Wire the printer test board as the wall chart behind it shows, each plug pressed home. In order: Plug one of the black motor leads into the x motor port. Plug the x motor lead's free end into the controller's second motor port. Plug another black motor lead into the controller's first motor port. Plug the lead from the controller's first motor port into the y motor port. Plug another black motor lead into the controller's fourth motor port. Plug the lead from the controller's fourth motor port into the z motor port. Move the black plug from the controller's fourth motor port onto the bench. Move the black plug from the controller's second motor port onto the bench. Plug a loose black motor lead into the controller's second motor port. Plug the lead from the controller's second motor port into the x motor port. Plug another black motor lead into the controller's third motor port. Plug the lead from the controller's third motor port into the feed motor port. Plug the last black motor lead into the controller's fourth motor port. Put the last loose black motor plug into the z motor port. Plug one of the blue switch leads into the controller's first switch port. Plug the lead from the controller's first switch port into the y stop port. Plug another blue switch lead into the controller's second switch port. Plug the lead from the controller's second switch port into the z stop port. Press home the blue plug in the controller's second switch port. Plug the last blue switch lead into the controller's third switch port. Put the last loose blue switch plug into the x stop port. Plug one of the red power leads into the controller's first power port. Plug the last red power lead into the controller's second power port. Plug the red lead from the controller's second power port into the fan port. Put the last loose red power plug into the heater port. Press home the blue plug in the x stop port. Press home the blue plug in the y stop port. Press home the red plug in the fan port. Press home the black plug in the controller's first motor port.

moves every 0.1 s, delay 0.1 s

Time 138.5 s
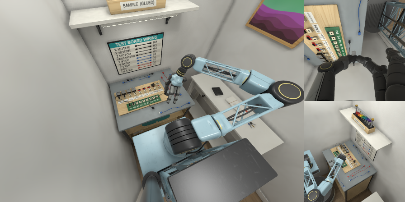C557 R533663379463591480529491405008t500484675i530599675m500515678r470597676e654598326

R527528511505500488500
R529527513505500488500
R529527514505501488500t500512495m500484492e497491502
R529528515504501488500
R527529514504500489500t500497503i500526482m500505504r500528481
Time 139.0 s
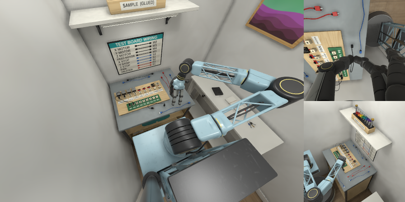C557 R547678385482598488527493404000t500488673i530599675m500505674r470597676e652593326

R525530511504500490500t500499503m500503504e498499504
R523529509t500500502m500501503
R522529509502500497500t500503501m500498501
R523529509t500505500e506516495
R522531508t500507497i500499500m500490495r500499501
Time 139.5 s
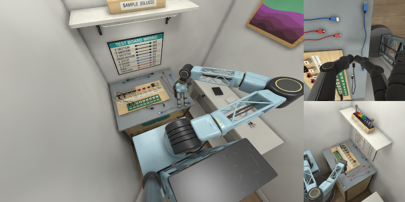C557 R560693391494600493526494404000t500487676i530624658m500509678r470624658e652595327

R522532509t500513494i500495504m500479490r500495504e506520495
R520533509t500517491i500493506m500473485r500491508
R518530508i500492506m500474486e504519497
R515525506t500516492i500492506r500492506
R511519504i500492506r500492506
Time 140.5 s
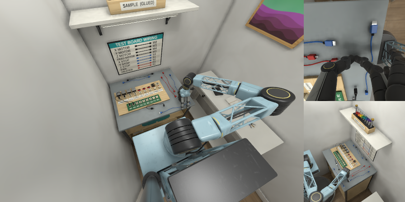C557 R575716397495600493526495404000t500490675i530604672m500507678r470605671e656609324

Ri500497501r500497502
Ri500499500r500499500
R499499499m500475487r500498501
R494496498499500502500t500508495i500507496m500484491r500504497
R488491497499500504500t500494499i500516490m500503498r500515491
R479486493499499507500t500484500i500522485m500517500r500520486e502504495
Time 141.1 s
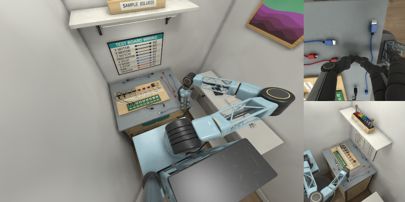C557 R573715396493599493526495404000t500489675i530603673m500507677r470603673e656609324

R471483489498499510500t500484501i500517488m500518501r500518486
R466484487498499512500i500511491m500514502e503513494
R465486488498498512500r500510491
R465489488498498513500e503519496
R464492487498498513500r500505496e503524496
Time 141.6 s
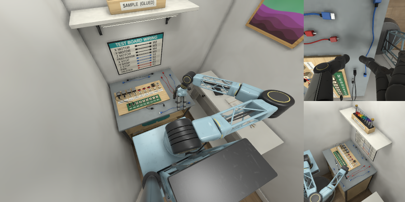C557 R557707391476597490530497404028t500473676i530624657m500525678r470621660e657614322

R465493486498499513500r500504496
R466495486498499513500r500502498e501526497
R470500488498499509500
R475506491499499505500
R482509494e498513507
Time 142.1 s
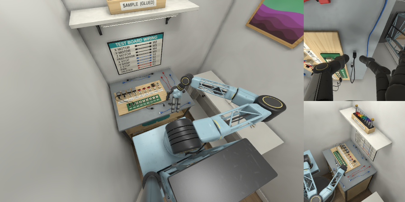C557 R541704385460590486532500405029t500472676i530625657m500525678r470625657e658623322

R489509494
R495505497500500501500
R498502499
hold
hold
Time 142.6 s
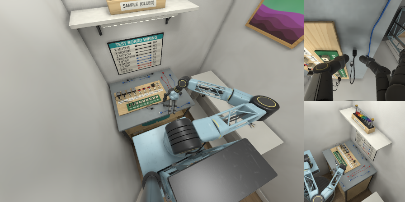C557 R536708382458589486532500405029t500472676i530625657m500525678r470625657e657627324

hold
R498505499
R496510498
R495514497499500501500
R495514498
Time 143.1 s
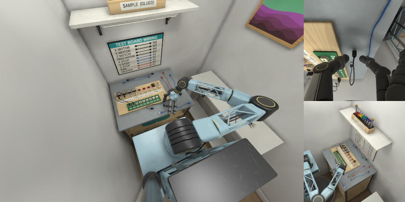C557 R535710382457589486532500405029t500472676i530625657m500525678r470625657e656628325

R497511499e499511501
R497508499500501500500
hold
hold
R500500500
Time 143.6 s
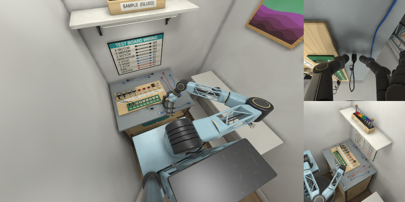C557 R533715381456589485531499405029t500472676i530625657m500525678r470625657e656633325

Rt500503500m500496500
Rt500505500m500495500
Rm500495500
Rt500505500m500495500
Rt500505500m500495500
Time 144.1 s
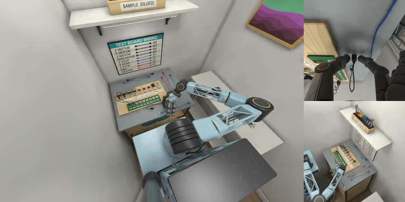C557 R533715381456589485531499405020t500476676i530625657m500520678r470625657e656633325

Rt500505500m500495500
Rt500505500m500495500
Rt500501500m500499500
Rt500506498i500497503m500489496r500497503
Rt500512495i500493506m500480491r500493506
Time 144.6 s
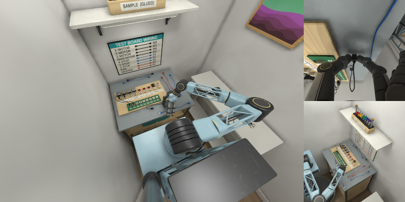C557 R533715381456589485531499405012t500481676i530625657m500516679r470625657e656633325

Rt500516493i500493506m500474487r500493506
Ri500492506r500492506
Rt500517493i500492506m500474488r500492506
Ri500492506r500492506
Ri500492505r500492505
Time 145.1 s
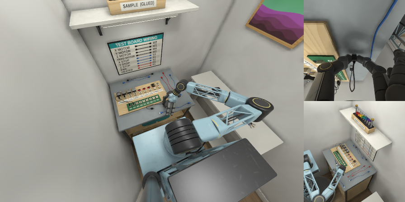C557 R533715381456589485531499405009t500482675i530613666m500514678r470614666e656633325

Ri500492505r500492505
Ri500492505r500492505
Ri500492505r500492505
hold
R499496500
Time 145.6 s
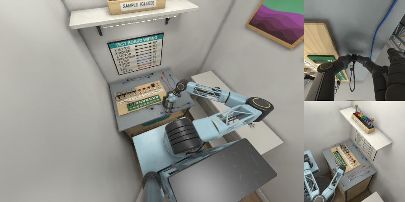C557 R533715381456589485531499405009t500482675i530601674m500514678r470601674e656633325

R499489500
R496480501
R492472502500499501500e498486507
R486470506499499502500
R479473511498499502500e491496523
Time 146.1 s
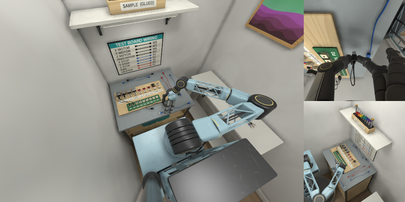C557 R531706382456589485532500405009t500482675i530599675m500514678r470599675e656628327

R472477515497498503500
R466481517497498504500
R463484516497498504500
R462487515498499503500e481504537
R463492513498499503500
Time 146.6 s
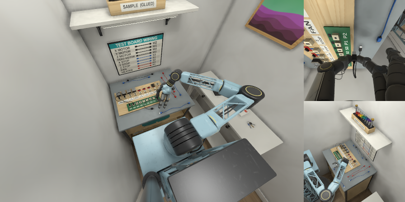C557 R515696389452585479535497406009t500482675i530599675m500514678r470599675e648627343

R462493510498499504500
R461494508498498504500
R460498506498498504500e476511531
R461500503498499503500
R462501499499499503500e477509526
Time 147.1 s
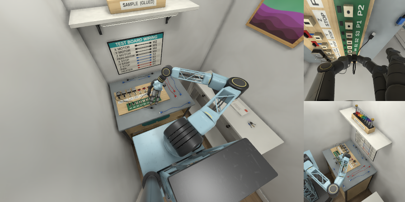C557 R495692394448582474538495408009t500482675i530599675m500514678r470599675e637629361

R464507496
R467517494e479512521
R473523493
R480524492
R488519494
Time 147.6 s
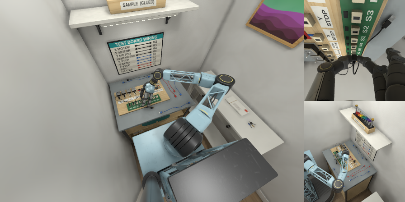C557 R478699391447581473539495408009t500482675i530599675m500514678r470599675e625633374

R493516495e495510503
R496510498
R498505499
hold
hold
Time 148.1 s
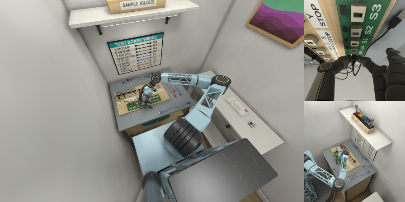C557 R475705390447581473538495408009t500482675i530599675m500514678r470599675e622637376

hold
hold
hold
hold
hold
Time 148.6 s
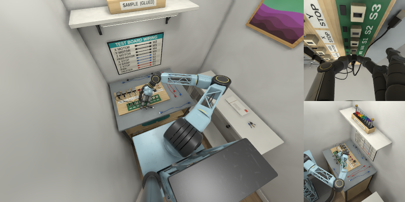C557 R475705390447581474538495408009t500482675i530599675m500514678r470599675e622637376

hold
hold
hold
hold
hold
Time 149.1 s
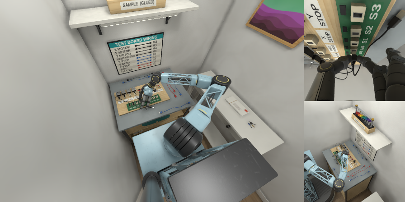C557 R475705390447581474538495408009t500482675i530599675m500514678r470599675e622637376

hold
R499501500
R498502500
R498501501500499501500
hold
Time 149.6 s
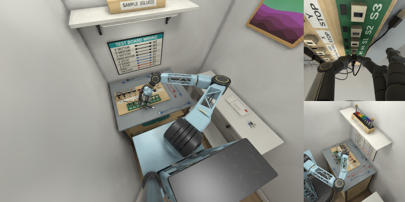C557 R474705390447580473539495408009t500482675i530599675m500514678r470599675e622637376

R501501500
R501503499
R500503499
R499503499
hold
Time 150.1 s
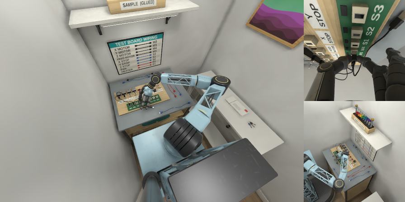C557 R474706390447580473539495408009t500482675i530599675m500514678r470599675e622638376

R499502499
hold
hold
hold
R501502500499501501500t500521490m500466481r500500499
R501504500499502502500t500523489m500464480
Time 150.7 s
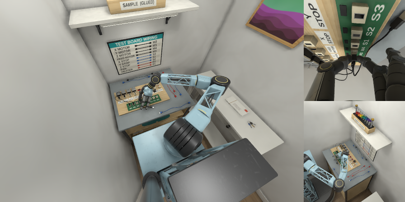C557 R474707389447580473539495408009t500482675i530599675m500514678r470599675e622638376

R501506500r500499500
R501507500r500496502
R501507500
R500507500
R500508500e498506500
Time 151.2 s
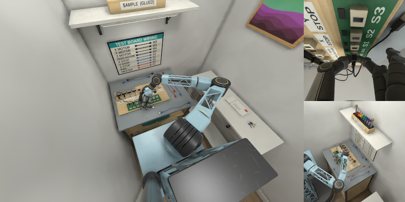C557 R475708390444579473538495408008t500483675i530599675m500514678r470596676e623640375

R499507500
R500505500
hold
R500503500
R500501500
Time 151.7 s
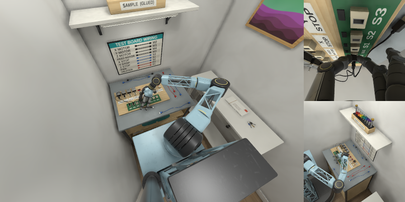C557 R474710390444579473538495408008t500483675i530599675m500514678r470595676e623642374

R500499500
R500498500
hold
hold
hold
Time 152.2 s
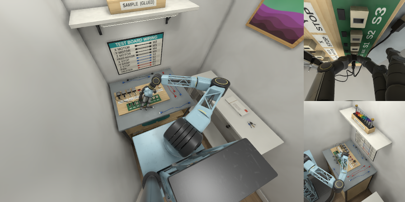C557 R474709390445579473538495408008t500483675i530599675m500514678r470595676e623641375

R500500500t500511496m500480492
R500501500t500500499m500499500
R500500500t500499500m500501500
R501499501
R503495502t500500499
R505491503t500499499m500500499e504497497
R508484503t500497500m500502499
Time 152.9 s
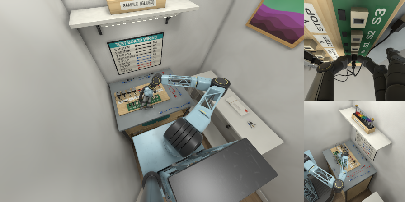C557 R475708390445579473538495408013t500481675i530599675m500517679r470595676e624640374

R510479504t500498500m500500499
R512474505t500495501i500506497m500505500r500507497e509488493
R513473505i500514491m500505500r500517491
R513475506i500514491r500521487
R511479506i500513491r500518487
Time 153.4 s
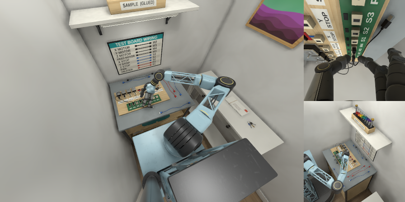C557 R480698392445579474538496407021t500477675i530605672m500521678r470603673e627635371

R508485504i500513490
R505491502i500510492r500508493e503499497
R502496501r500505496
Rt500499500r500504497
Ri500501499
